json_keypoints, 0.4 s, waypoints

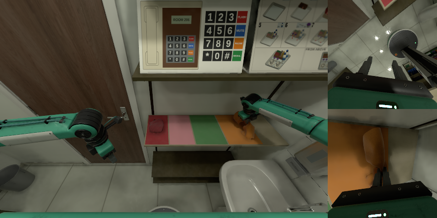R 638 -578 1067, 7 -41 -91, 15 -90 42, 4. L 359 233 1172, 0 0 -100, -71 -70 0, 60. Base. Head 0 42. Camera 139 -1 1639, 74 0 -67, 0 -100 0
{"right": {"points": [629.2, -528.8, 1176.3, 636.0, -567.6, 1062.3, 639.5, -589.3, 1072.4]}, "left": {"points": [358.5, 232.9, 1291.5, 330.4, 205.4, 1171.4, 386.9, 261.4, 1171.7]}, "base": [0.0, 0.0, 0.000], "head": [0.000, 0.735]}

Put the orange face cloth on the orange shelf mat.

{"right": {"points": [630.8, -524.2, 1166.5, 635.6, -555.5, 1050.3, 638.7, -574.0, 1057.1]}, "left": {"points": [358.4, 233.0, 1291.6, 330.3, 205.3, 1171.5, 386.8, 261.2, 1171.7]}}
